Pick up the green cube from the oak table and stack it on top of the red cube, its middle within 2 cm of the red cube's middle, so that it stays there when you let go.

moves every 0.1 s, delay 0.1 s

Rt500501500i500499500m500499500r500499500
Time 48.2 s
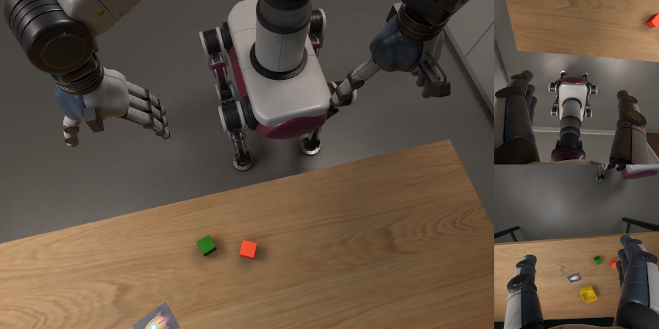C567 R446639324500600500597500524126t500425645i523574647m500574647r477574647e505561374 L555632340500600500403500476126t500576645i523426647m500426647r477426647e611564396

R503503496t500505500i500495500m500495500r500495500
R509507489499499500500t500505500i500495500m500495500r500495500
R517514480497497499500t500511500i500489500m500489500r500489500e499502498
R524520471495495498500t500510500i500489500m500489500r500489500e495499498
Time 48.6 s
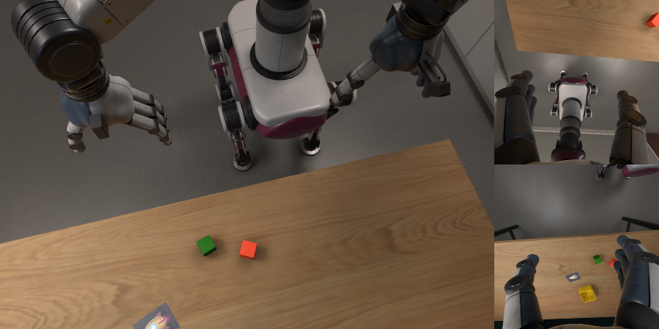C567 R448641321500600499597500525121t500430645i523568647m500568647r477568647e505562373 L554632340500600500403500476126t500576645i523426647m500426647r477426647e611564396

R529524465492493497500t500509499i500489499m500489499r500489499e493500496
R532527463490491497500t500507499i500490499m500490499r500490499e491499496
R533530464489489496500t500506500i500489500m500489500r500489500e491501495
R533532465488489495500t500506500i500488500m500488500r500488500e492507491
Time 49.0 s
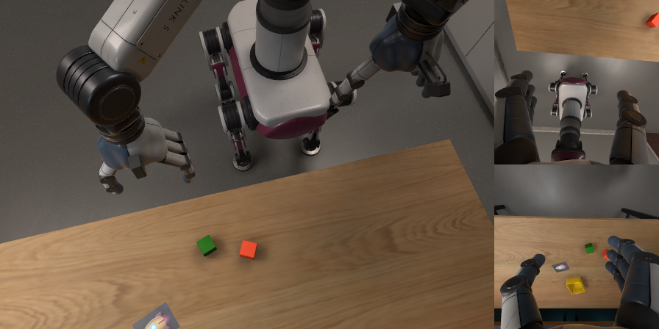C567 R463653304506599487593500538094t500441645i523552646m500552646r477552646e502563371 L555632340500600500403500476126t500576645i523426647m500426647r477426647e611564396

R530535467488489495500t500507500i500495500m500495500r500495500e492512488
R528540470489490495500t500509500i500495500m500495500r500495500e488515485
R523542475491491495500t500510500i500496500m500496500r500496500e487519483
R517541482493494496500t500510500e488521483
